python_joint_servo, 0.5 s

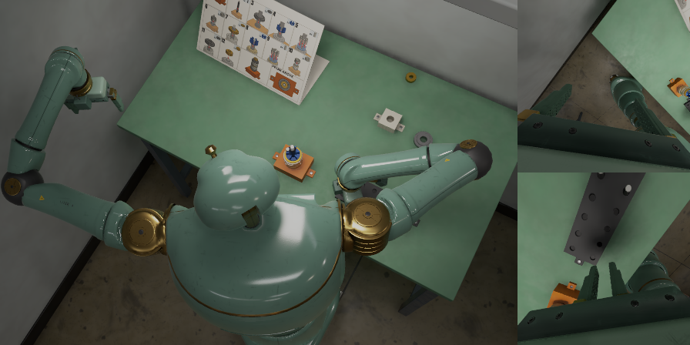R joints 78 60 -120 141 74 -84 14, 228 -233 949, 0 0 -100, -98 -18 0, 20. L joints 106 74 -82 103 153 -141 86, 394 419 1250, 0 0 -100, 0 -100 0, 110. Torso joints 448. Base. Camera -265 -117 2548, 34 8 -94, 0 -100 -9
right.servo_j([1.359, 1.050, -2.092, 2.462, 1.300, -1.469, 0.239])
right.gripper.move(0.020)
left.servo_j([1.857, 1.293, -1.435, 1.803, 2.677, -2.456, 1.492])
left.gripper.move(0.110)
torso.move(0.448)
base.move(0.000, 0.000, 0.000)

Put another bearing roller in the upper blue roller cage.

right.servo_j([1.276, 1.505, -2.179, 2.434, 1.077, -1.210, -0.388])
base.move(0.000, 0.000, 0.001)
